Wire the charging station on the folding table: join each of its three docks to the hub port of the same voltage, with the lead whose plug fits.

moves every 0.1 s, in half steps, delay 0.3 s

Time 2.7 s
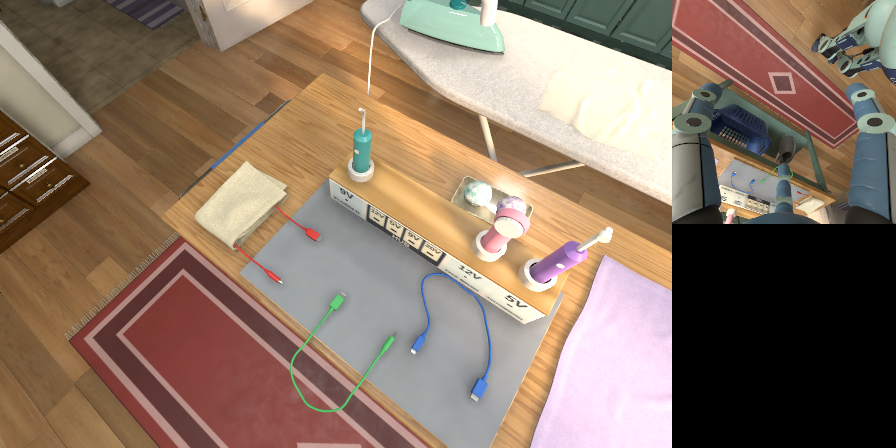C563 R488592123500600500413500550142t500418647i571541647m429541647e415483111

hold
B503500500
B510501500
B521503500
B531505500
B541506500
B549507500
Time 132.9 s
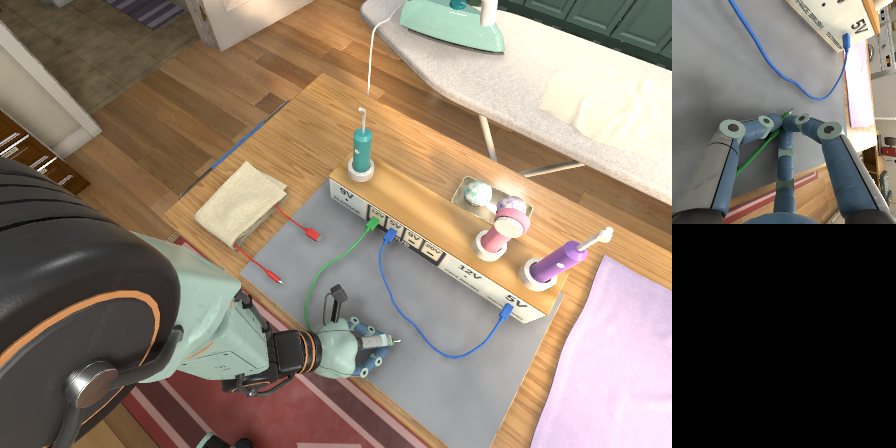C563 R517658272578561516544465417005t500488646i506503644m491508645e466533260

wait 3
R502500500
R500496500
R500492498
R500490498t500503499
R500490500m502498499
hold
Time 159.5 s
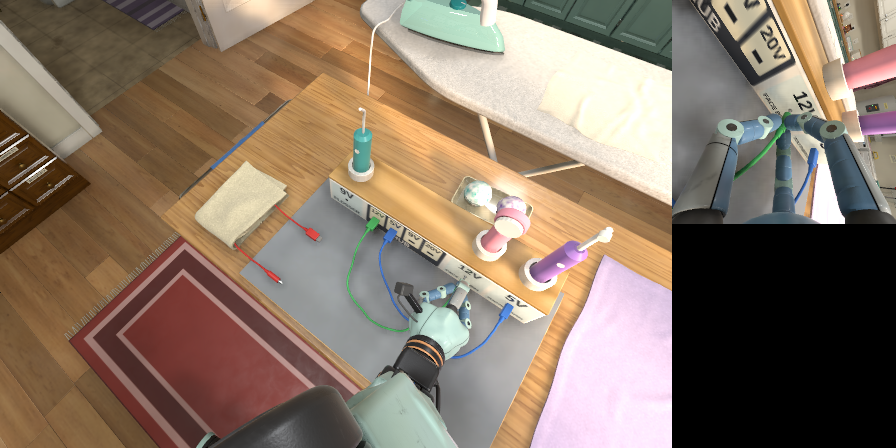C563 R552651294555542572582455465005t500488645i508504644m491505644e496541237

R503504504
hold
R503502506
hold
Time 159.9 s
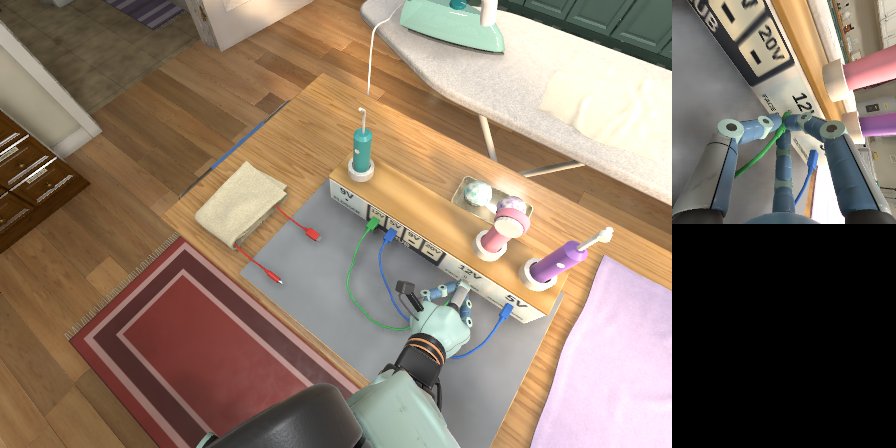C563 R552651295555542572582455465005t500488645i508504644m491505644e496541237

R505504505
R505504507
hold
R505502507
hold
R505502507
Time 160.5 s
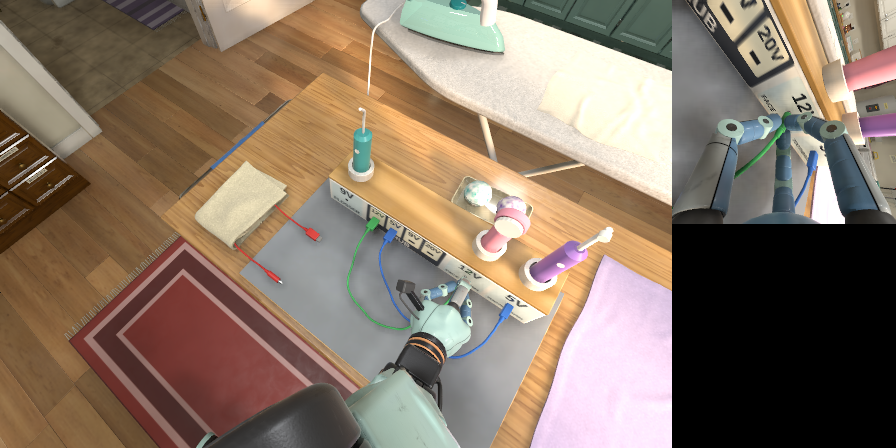C563 R553651295555542572582455465005t500488645i508504644m490504644e496542237

R507504507
R507504509
Rt500518489i482489487m519486484
hold
R507504509
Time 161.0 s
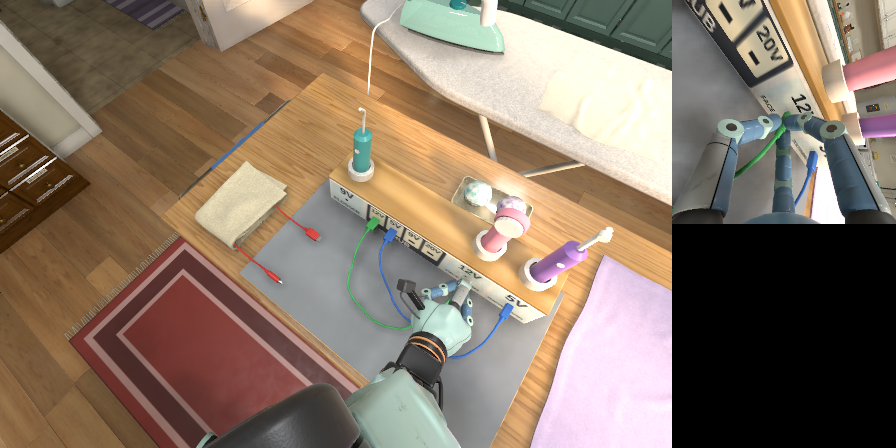C563 R553651296555542572582455465005t500488645i508504644m490504644e496542237

R508504511
R508504511
hold
R505504507
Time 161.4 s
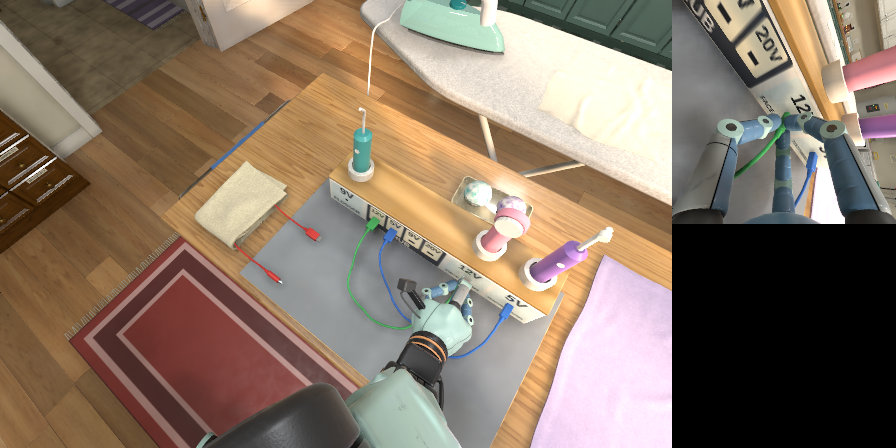C563 R553651296555542572582455465005t500488645i508504644m490504644e496542238

R505504507
R505504509
hold
Ri483489488
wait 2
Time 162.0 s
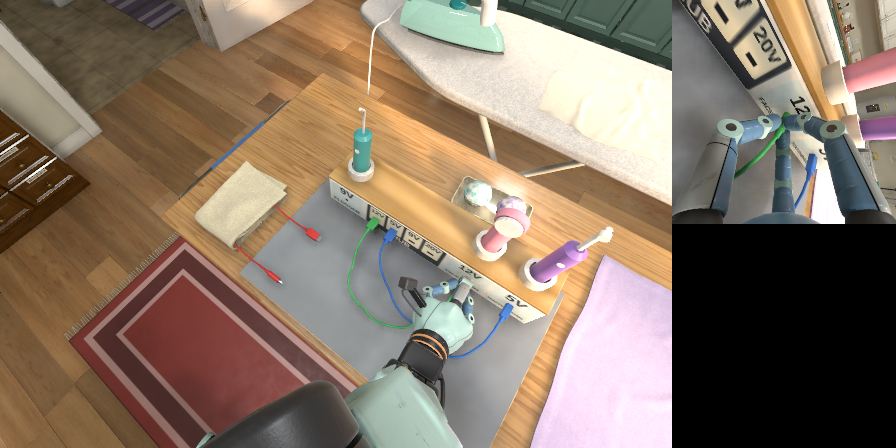C563 R554651296555542572582455465005t500488645i508504643m490504644e496542238

R505504507
R505504505
R503504506
R503504504
hold
R500504502
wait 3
R500504502
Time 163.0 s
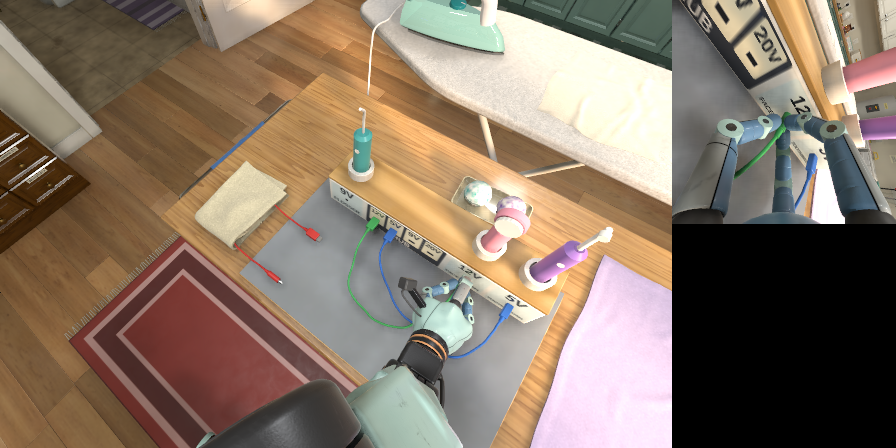C563 R553651296555542572582455465005t500488645i508504644m490504644e496542238

R500504500
hold
hold
R498504498
hold
R500500500500500500500
R500502500
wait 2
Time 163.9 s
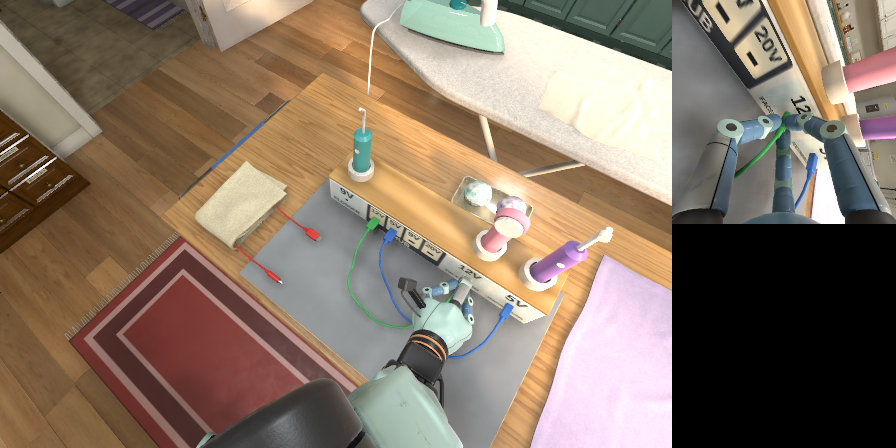C563 R553651296555542572582454465006t500488645i508504644m491504644e496542238

R500502500
hold
R500502500498500502500t500514492i487491491m515489489
R500504500t500505498i495497498m505496497
R500504500498500500500t500499500i501501500m499500500
R500502498t500498500i502501500m498501500
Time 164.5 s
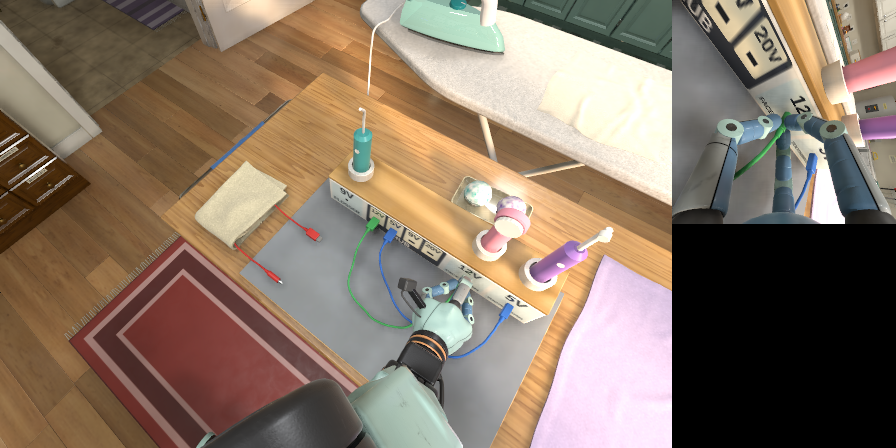C563 R553651296555542573582455465006t500488645i508504644m491504644e496542238

R498498498t500500499i500500499m500500499
R497494496t500499500i501501500m499500500
R495490495t500497500i502501500m498501500
R495484493m497501500
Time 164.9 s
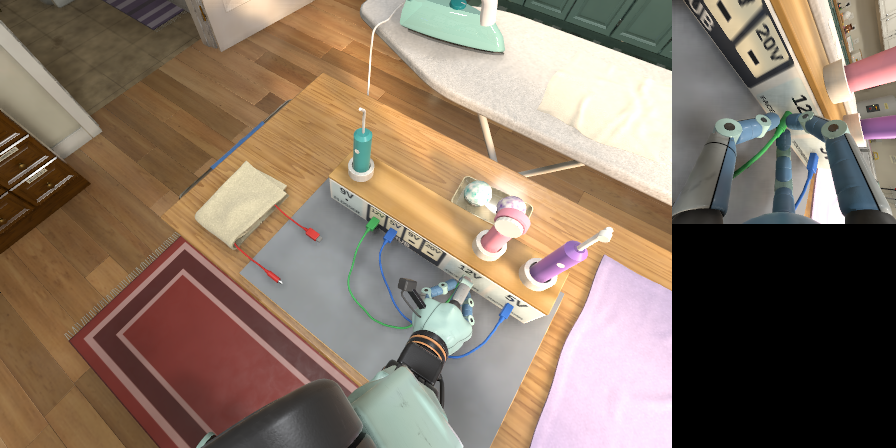C563 R553651296555543572582454465010t500485645i510505644m489506644e496542237

R493480491t500498499i502501500
R487474484t500499500i504502501m497502500
R483468480t500498501i505503501m497503501
R488478486i505503502m497503502
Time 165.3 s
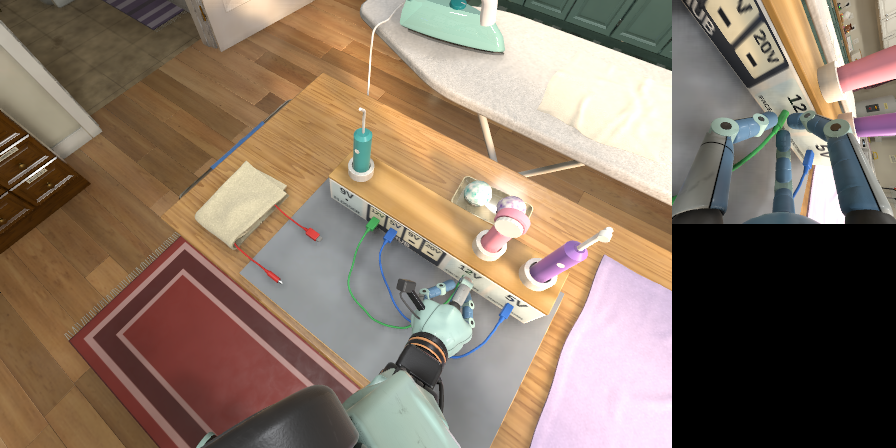C563 R552648294555543572582454465015t500482645i512506644m486507644e495538236

Rt500498501
Rm498501501
hold
R496498501i501501500m499501500
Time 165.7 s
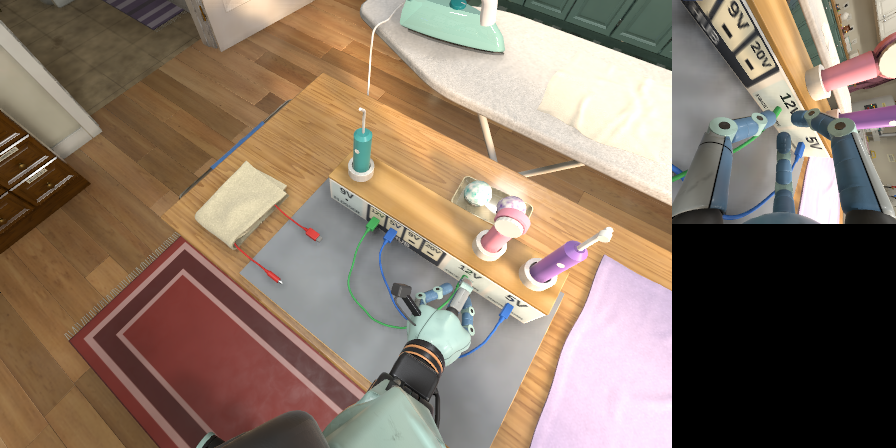C563 R550644291555543572582454465023t500480646i517509646m483510646e494534235

R482490499497506505500t500499500
R465482497491514507500m499501500
R455476497489516508500
R453478497491516507500
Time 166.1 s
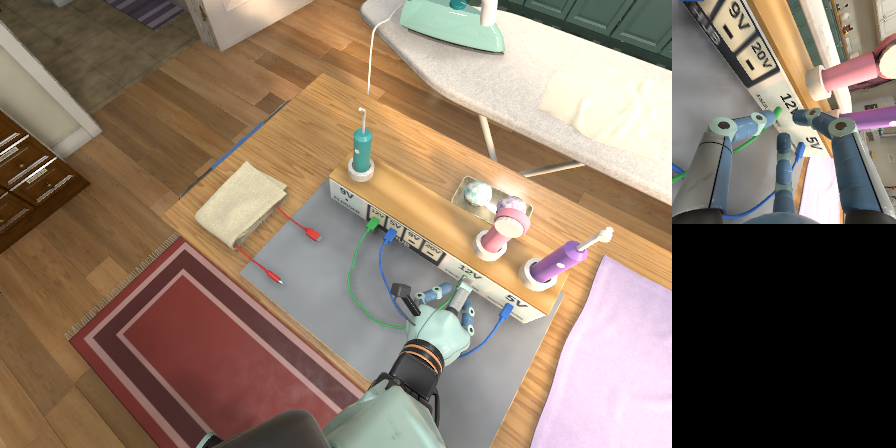C563 R548643291555544571582455464025t500480646i518510646m482510646e492532235

R456486505493520507500
R459492512495524507500
R460496516495524507500
R460498518495524507500
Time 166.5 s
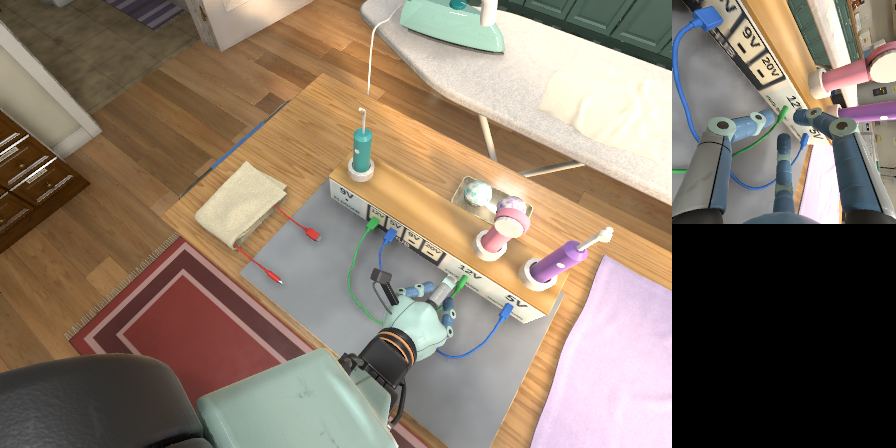C563 R539639291561551560579457456027t500479646i518510646m481511646e482523240

R460498516495524507500
R460498516495526507500
R460498516495526507500
R460498516495524505500
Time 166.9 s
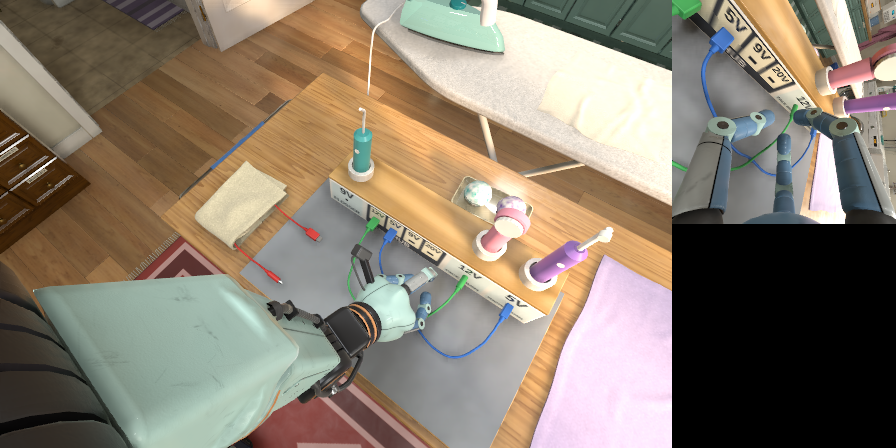C563 R530638294568557547573460444027t500479646i518510646m481511646e472519247

R462496518495524505500
R464498518497522507500
R475500512499514504500
hold
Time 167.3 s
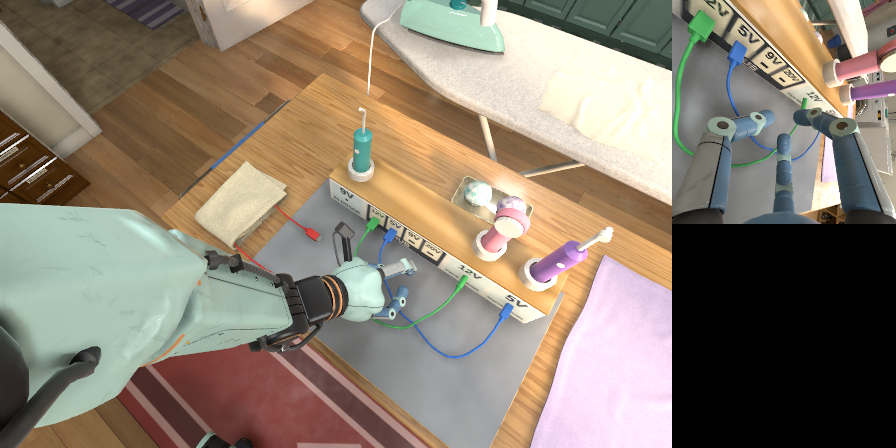C563 R522638297572561532563460433027t500479646i518510646m481511646e462517252

R500500498498502500500
R502500498
hold
hold
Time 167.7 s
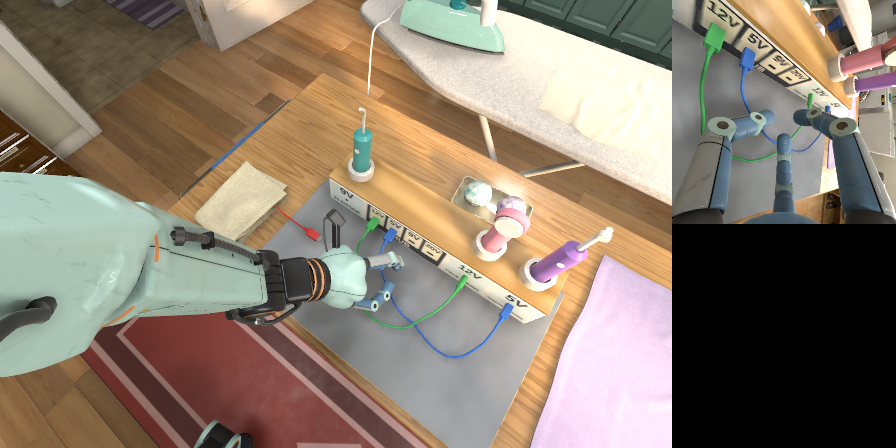C563 R519638298573563527559461430027t500479646i518510646m481511646e458517254

B500504500
B501510500
B502517500
B503524500
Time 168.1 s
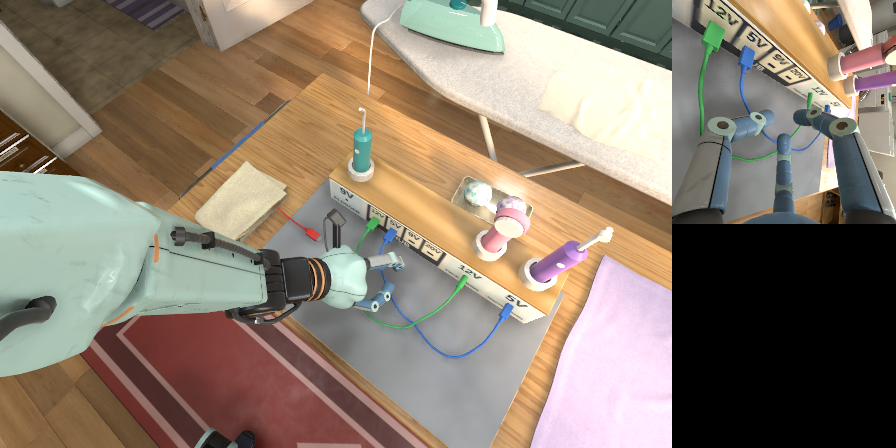C563 R519638298573563526559461430027t500479646i518510646m481511646e458517254

B504528500
B504531500
B504533500
B503533500
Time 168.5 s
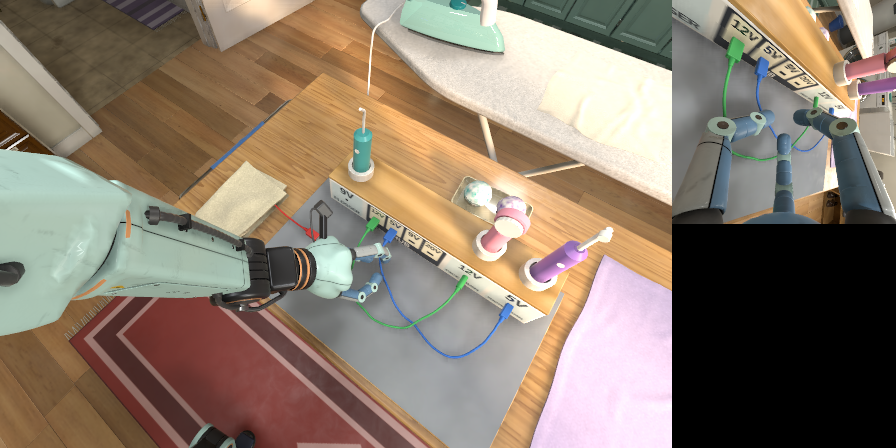C563 R511638304573563526559461430027t500479646i518510646m481511646e450517260

B503532500
B503528500
B503524500
B502518500
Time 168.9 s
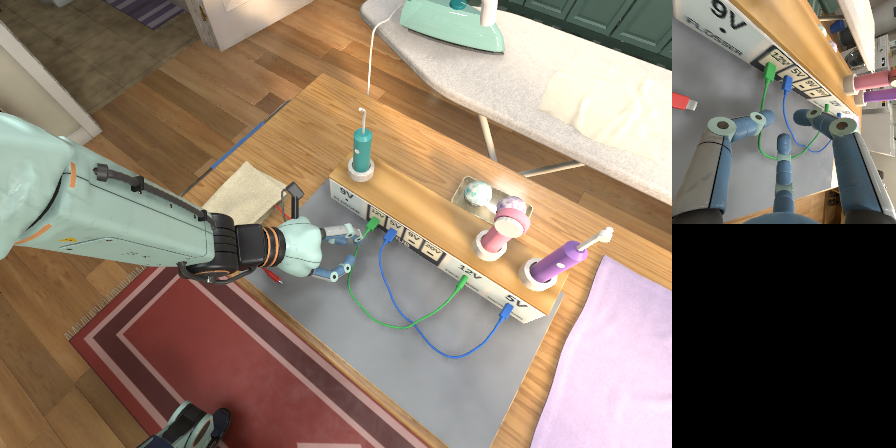C563 R499638313573563526559461430027t500479646i518510646m481511646e439517268

B502511500
hold
hold
hold
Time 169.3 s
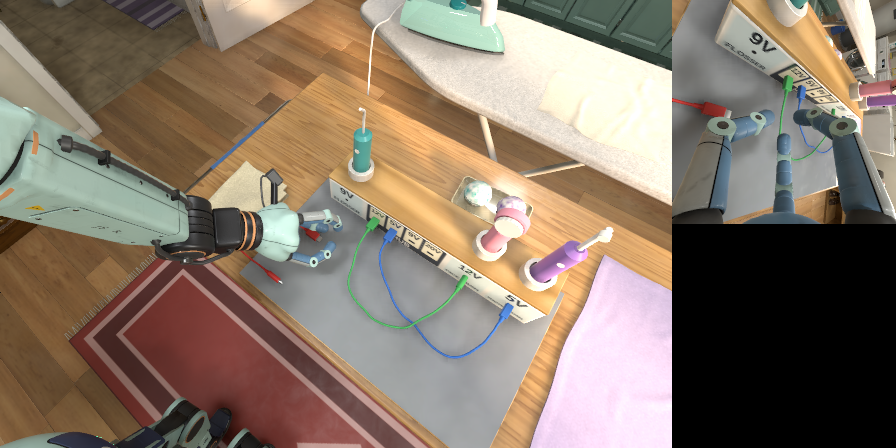C563 R492638318573563526559460430027t500479646i518510646m481511646e432517273

hold
hold
hold
hold
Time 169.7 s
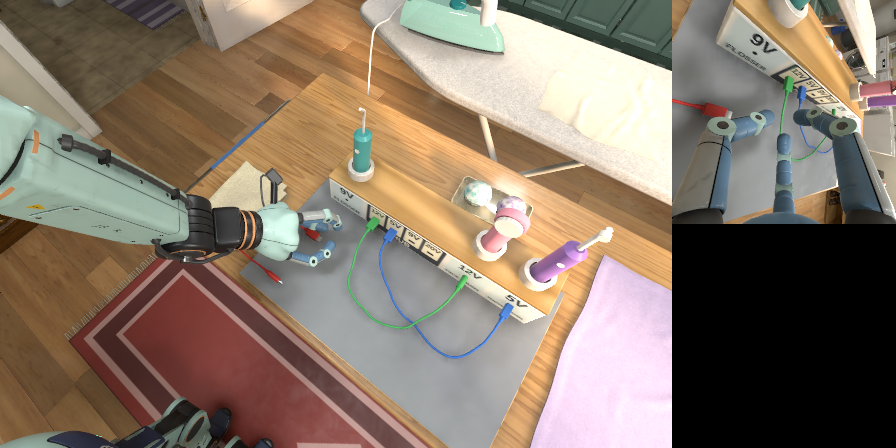C563 R493638318573563526559461430027t500479646i518510646m481511646e432517273

hold
hold
hold
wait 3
R495502505500510500500
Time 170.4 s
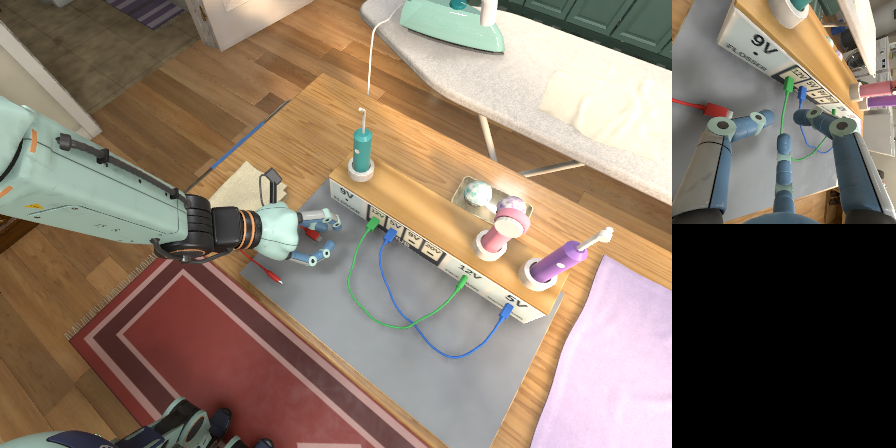C563 R493638318573563526559461430027t500479646i518510646m481511646e432517273

R490506512500518500500
R486506514500522500500
R486506514500522498500
R486506512500522498500
R486506512500522500500
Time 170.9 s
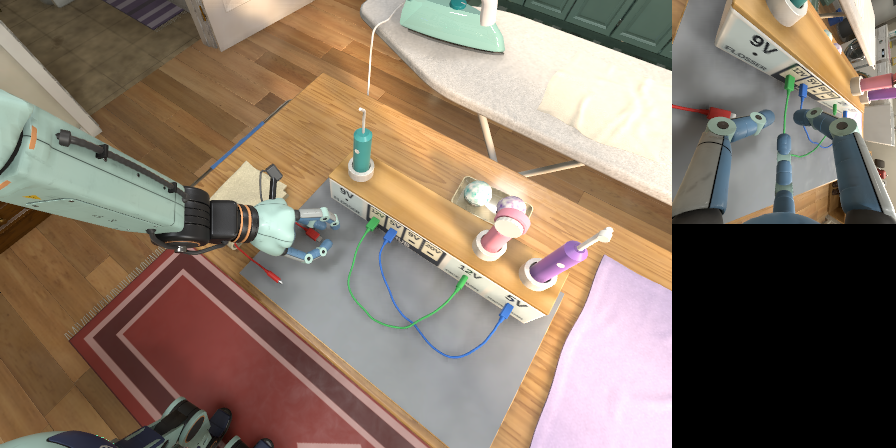C563 R491639319576563518551461423027t500479646i518510646m481511646e430519276

R486506512500522500500
R488508512500522500500
R488508512500522500500
R488508512500522500500
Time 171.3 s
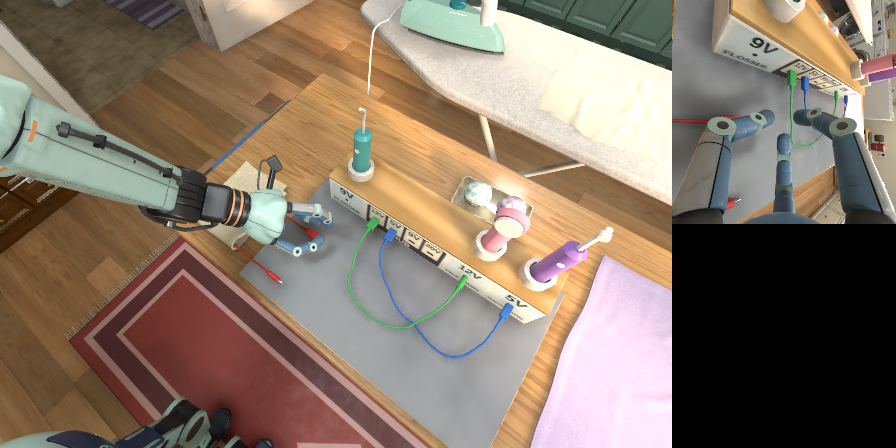C563 R488640322578562506538461416027t500479646i518510646m481511646e426523281

R488506512500522498500
R489506510500522498500
R488508512500522500500
R488510514500522500500
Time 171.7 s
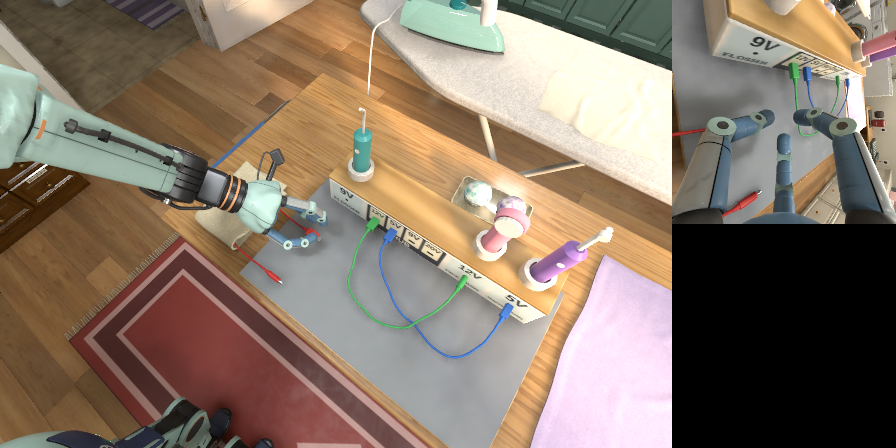C563 R485642324578562493523460411027t500479646i518510646m481511646e423529285

R488512514500522500500
R489514510500522500500
R490516512500522500500
R490516514500522500500
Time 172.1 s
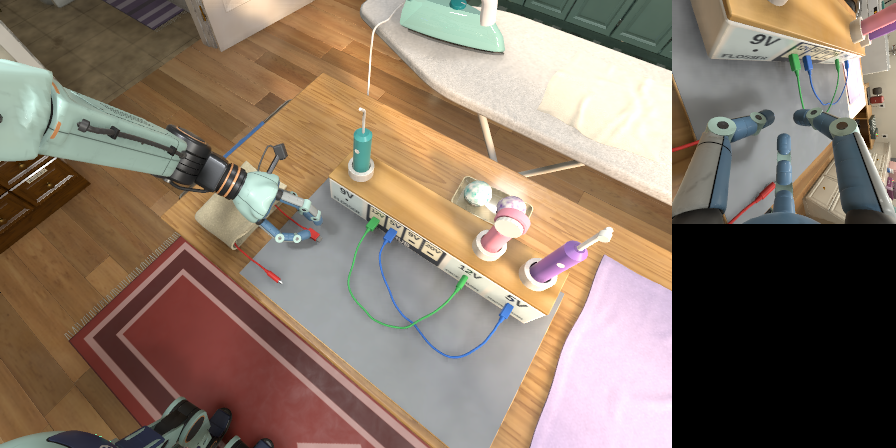C563 R483644326576562480508460408027t500479646i518510646m481511646e422535289

R490516512500522500500
R489516510500522500500
R490516512500522500500
R492516511500522500500
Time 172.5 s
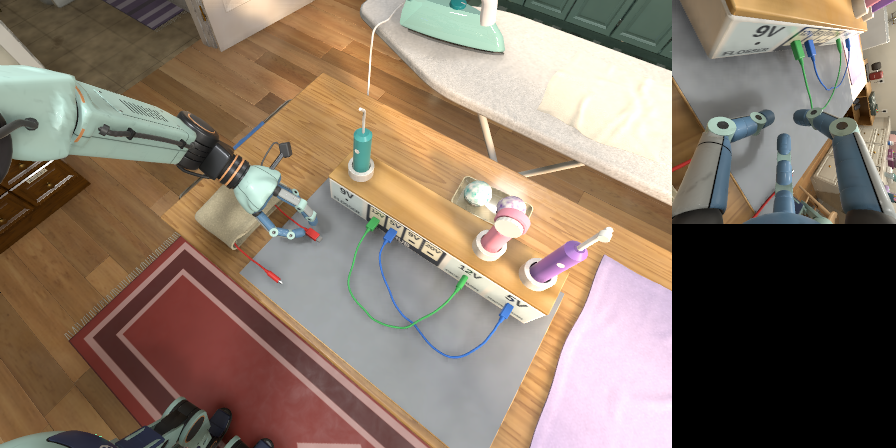C563 R480647328571562467492460408027t500479646i518510646m481511646e421544292

R497522507500522500500
R502526502500518500500
R502516500500510500500
R500504500
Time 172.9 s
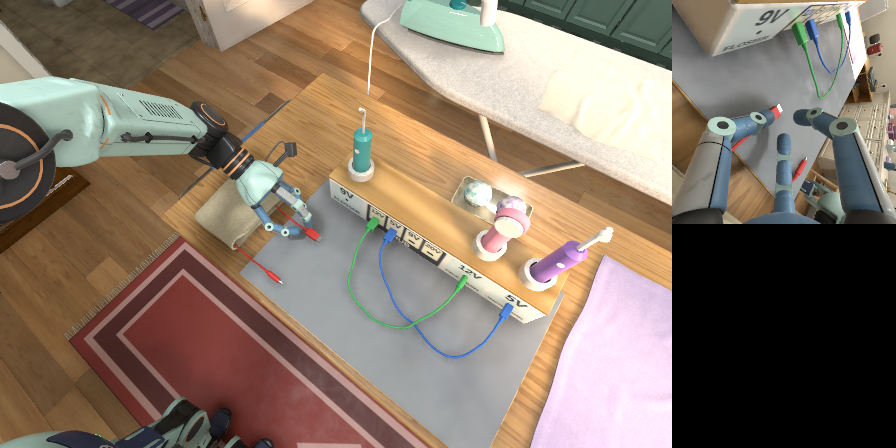C563 R478651330565562456477460411027t500479646i518510646m481511646e421554295

hold
hold
hold
hold
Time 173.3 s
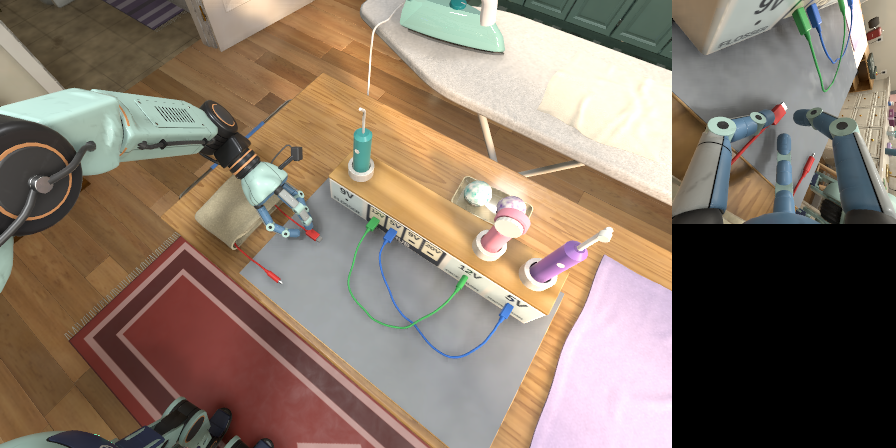C563 R479653330563562453473460412027t500479646i518510646m481511646e422558296

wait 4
R504502499
R510504497
R512504496
R509504495
R507504495
R509506495
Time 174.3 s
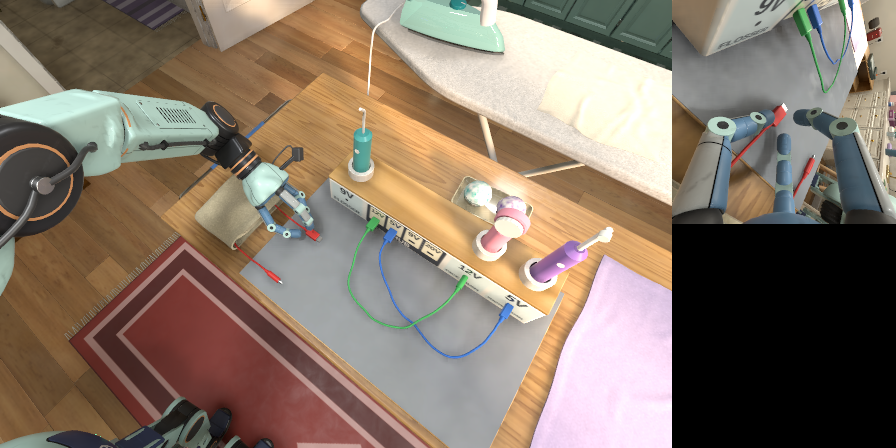C563 R480654329563562453473460412027t500479646i518510646m481511646e423558295

R508508497
R504508499
R502506500
R500504500
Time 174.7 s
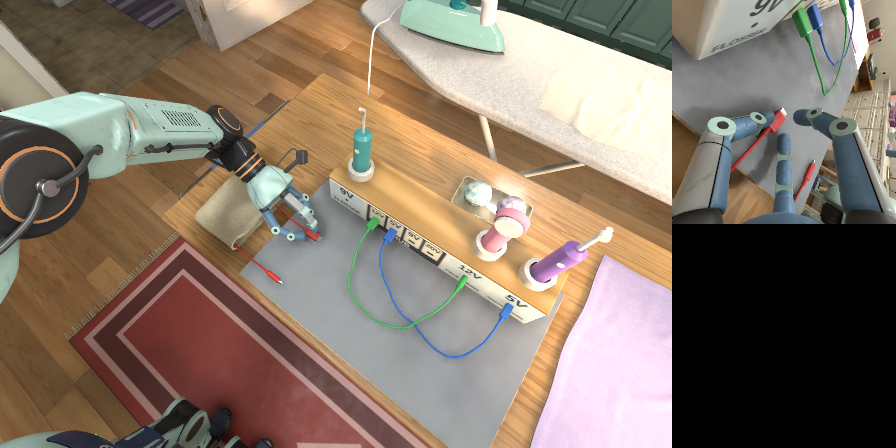C563 R482655328563562453473460412027t500479646i518510646m481511646e424559295

R500504500
R500504500
R500504500
R500504500
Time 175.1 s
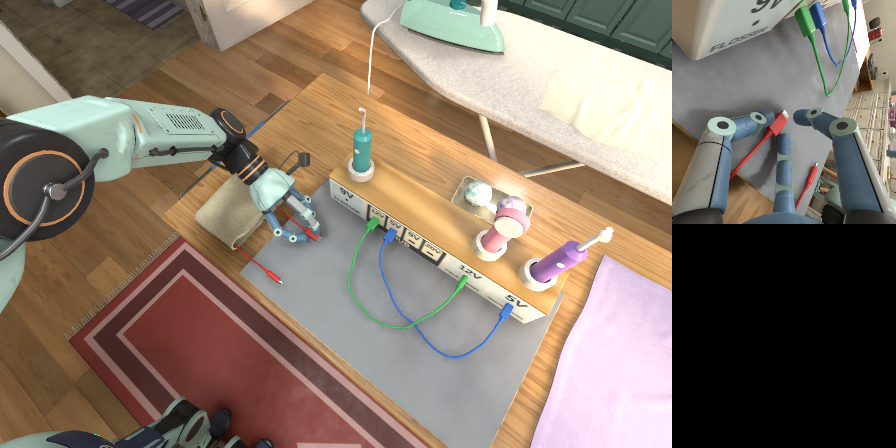C563 R482656328563562453473460412027t500479646i518510646m481511646e424560295

R500504500
R500504500
R500500500t500499501
hold
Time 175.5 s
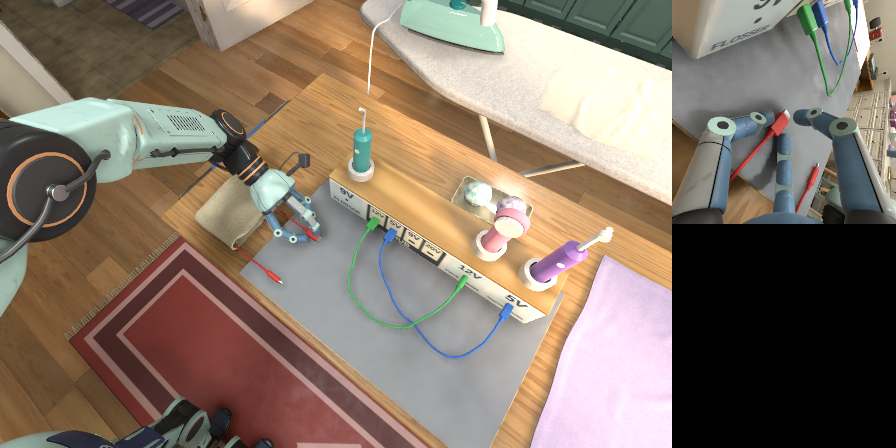C563 R482657328563562453473460412027t500479646i518510646m481511646e424560295

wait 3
Rt500498500
Rt500500501
Rt500502499i497498499m503498499
R500502500t500508497i491495496m509494496
R502504500t500512495i486492493m514491493
R502504500t500514494i483490491m517490491
Rt500513494m515490491
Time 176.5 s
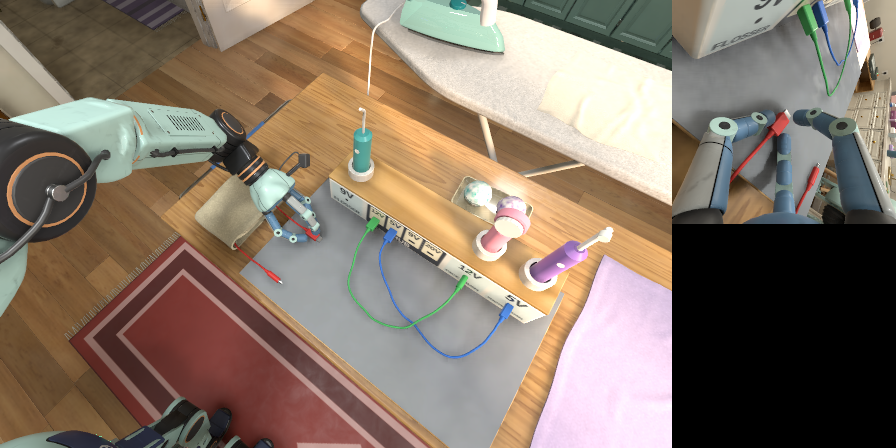C563 R482657328563562453473460412020t500482646i515509645m484509645e424560295

Rt500513494m513487491
Rt500513494i496498498m511485492
hold
Rt500510495i499500500m508485493
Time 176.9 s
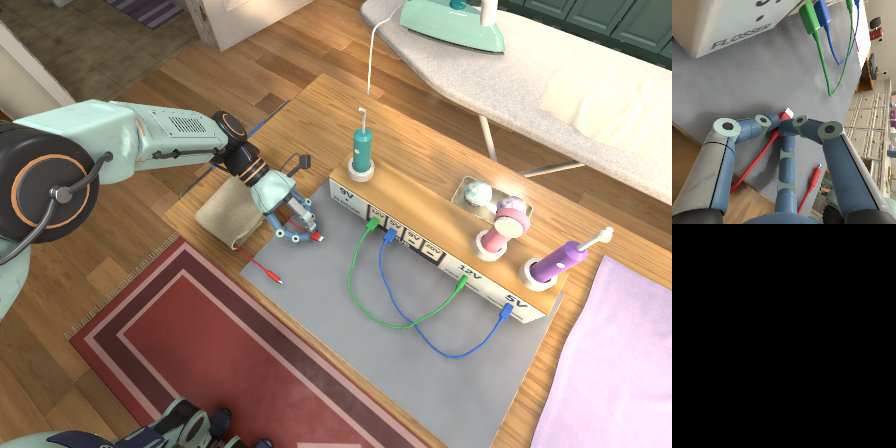C563 R482657328563562453473460412005t500485645i502501638m490511644e424561295

hold
Rm508484492
Rt500511495i499501500
hold
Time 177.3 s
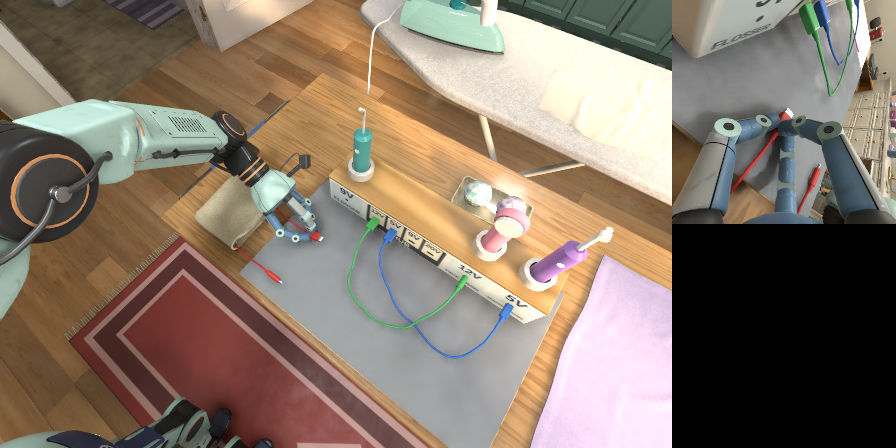C563 R482657328563562453473460412005t500485645i501500638m489511644e424561295

Rt500512494m509483492
Ri499499500
Rt500513493i498498498
Rm509483491
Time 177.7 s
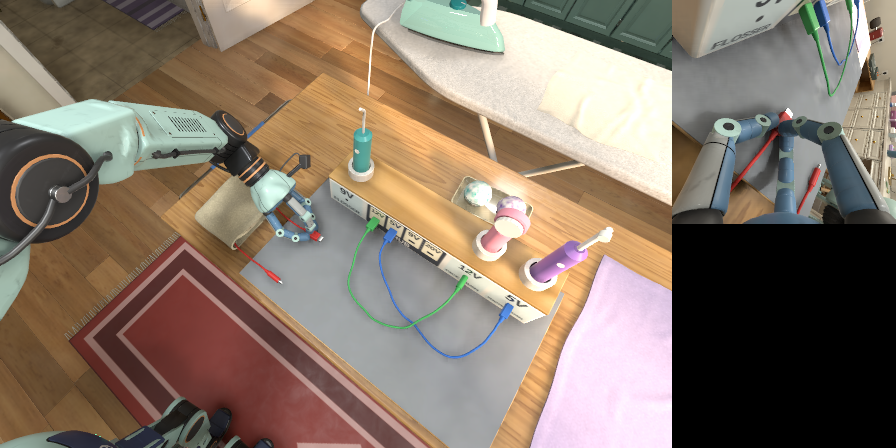C563 R482657328563562453473460412005t500485645i501501639m489510644e424561295

Rt500514493m510482491
Ri499500500m511482490
hold
hold
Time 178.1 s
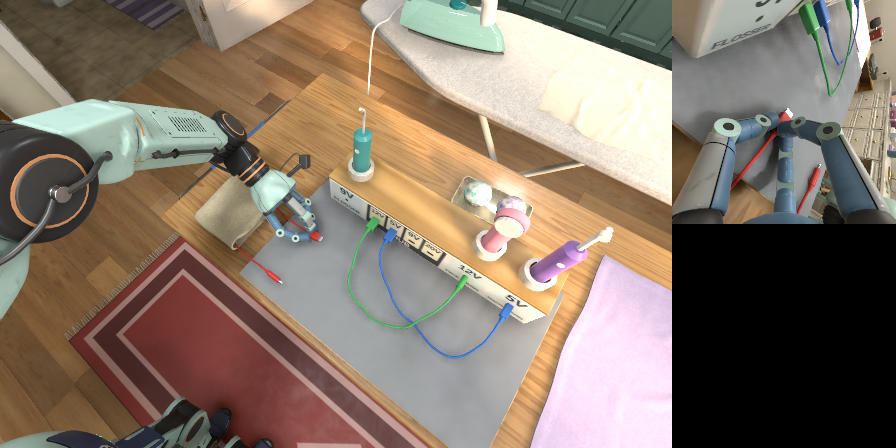C563 R482657328563562453473460412004t500485645i500500637m488509645e424561295

Rm510481490
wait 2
R500498500
R500494500
R502490500i499499499
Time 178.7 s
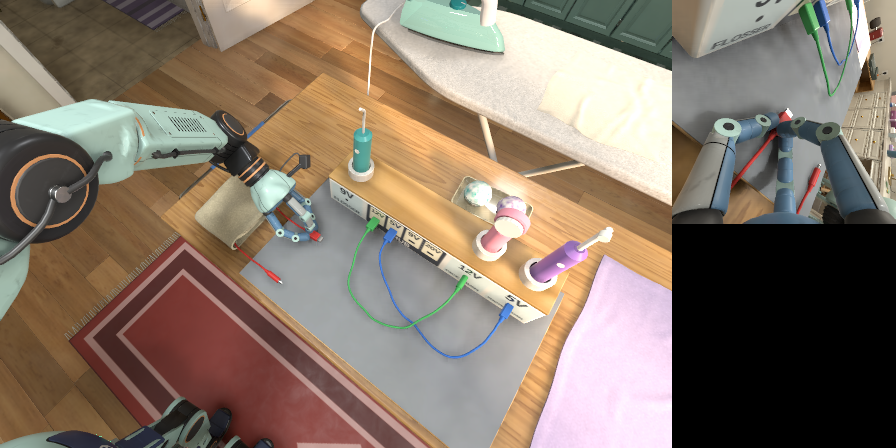C563 R482657328563562453473460412005t500485645i500500638m488509645e424561295

R504488497
R509490493
R513490490
R515490490
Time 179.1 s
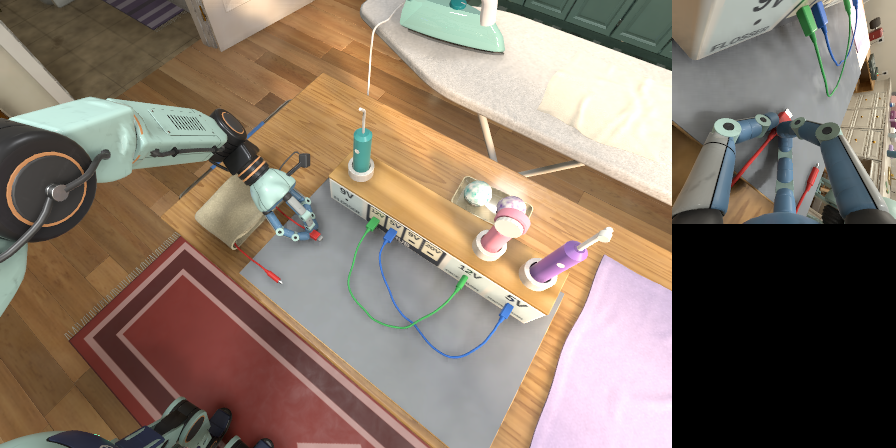C563 R482656328563562453473460412005t500485646i499500637m488509645e425559295

R516492487
R520496485
R522496485
R522496485
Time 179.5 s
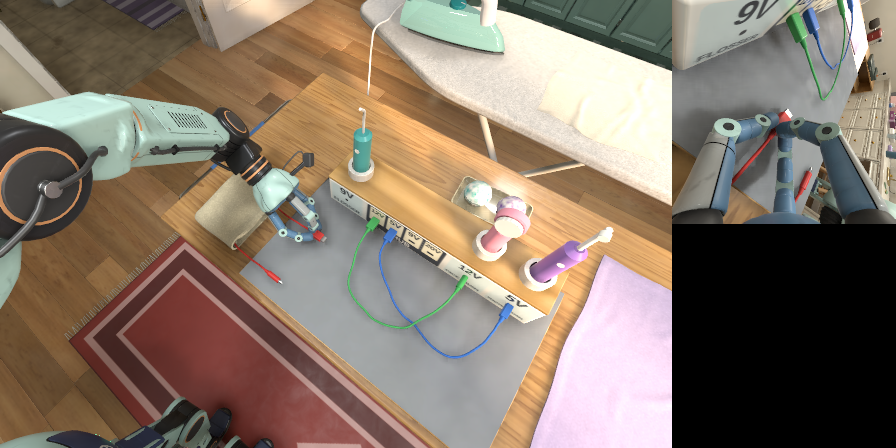C563 R485654326563562453473460412005t500485646i499500637m488509645e426556294

R522494485
R522494485
R520496485
R513498490m510481490
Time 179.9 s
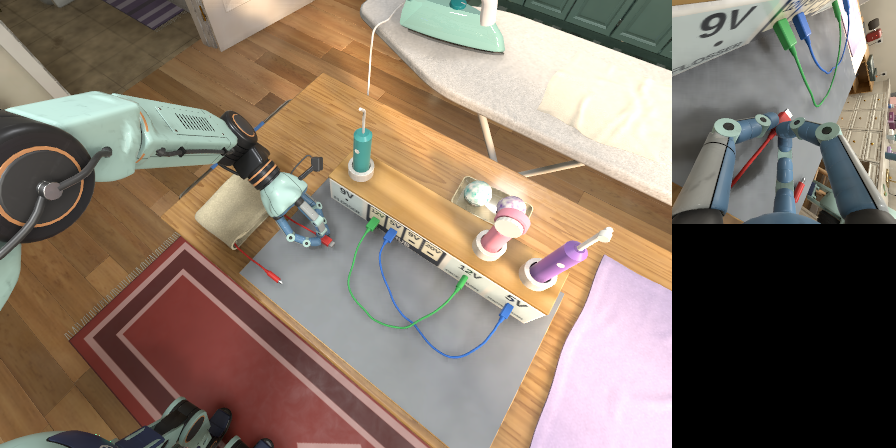C563 R490653323563562453473460412005t500485646i499500637m488509645e429554292

R504498497
hold
hold
hold
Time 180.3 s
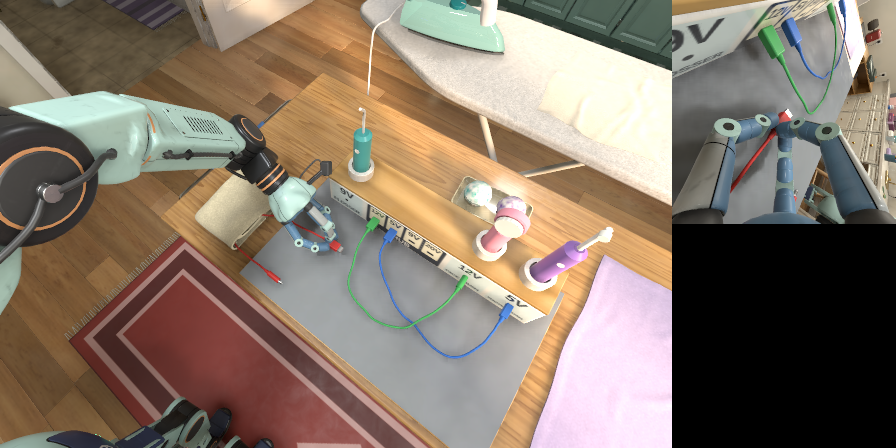C563 R493652320563562453473460412006t500485646i499499637m487508645e431553291

hold
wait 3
R505492495500498498500
R511482490500494498500
R514480488500492498500
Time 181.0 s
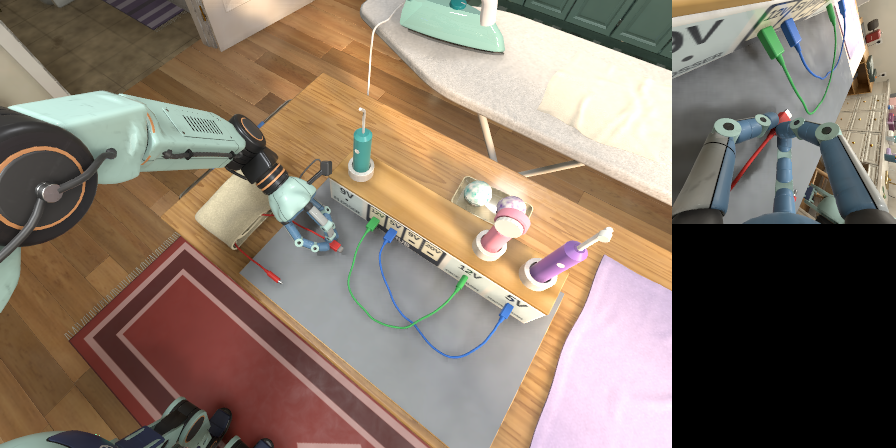C563 R493652320563562453473460412006t500484646i499499637m487508645e431553292

R514482488500492500500
R518486487500488500500
R520488485500484500500
R519492481500482500500
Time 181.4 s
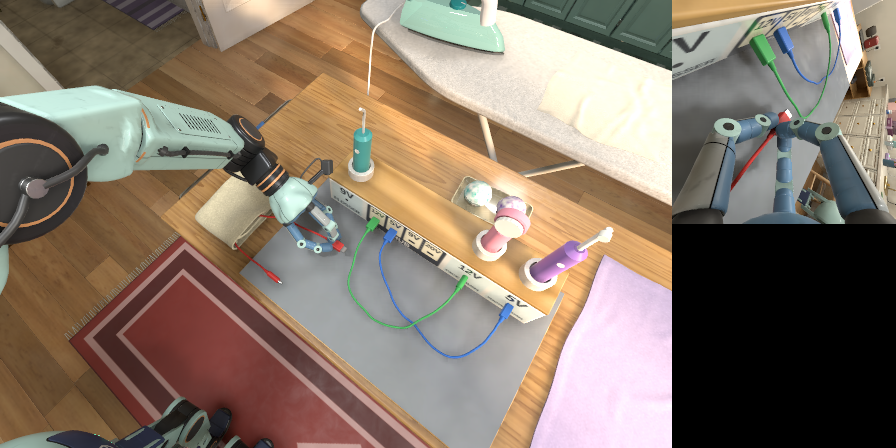C563 R496649318565561456477461411006t500484646i499499637m487508645e432547290

R517492481500482500500
R517492481500482500500
R520492483500480500500
R518494483500478500500
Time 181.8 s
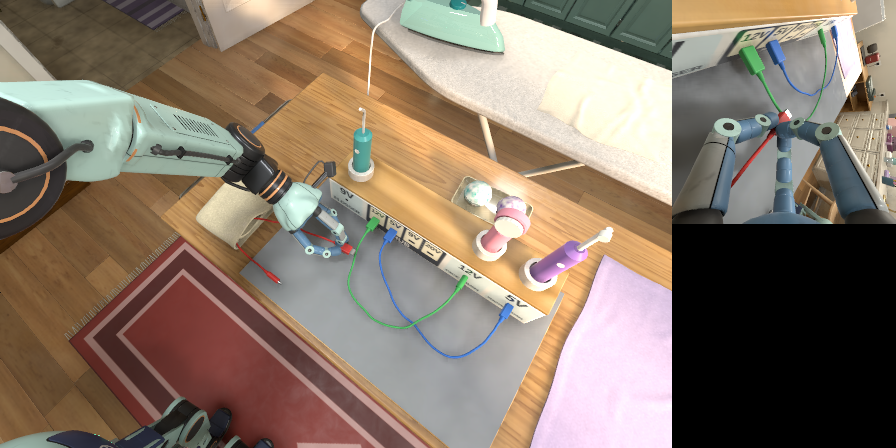C563 R500646315570561464487461409006t500484646i499499637m487508645e433540287

R516498485500478500500
R518498485500478500500
R518498485500480500500
R518496485500480500500
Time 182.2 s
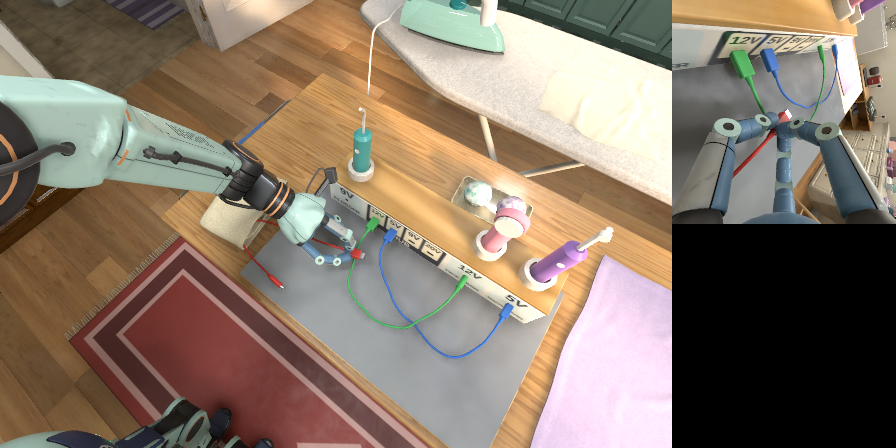C563 R504645312575561475502461408006t500484646i499499637m487508645e435534283

R516498485500478500500t501515492m510483491
R516500485500478500500
R518500485500478500500
R516500487500478500500
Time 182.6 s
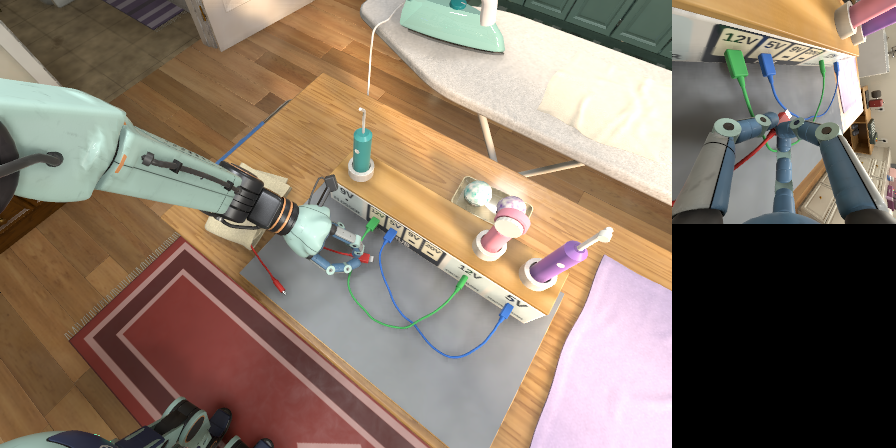C563 R508645309578561487516460410006t500484646i499499637m486508645e438530279

R515498490500478500500
R513498492500478500500
R513500492500478500500m513483490
R513502494502478500500
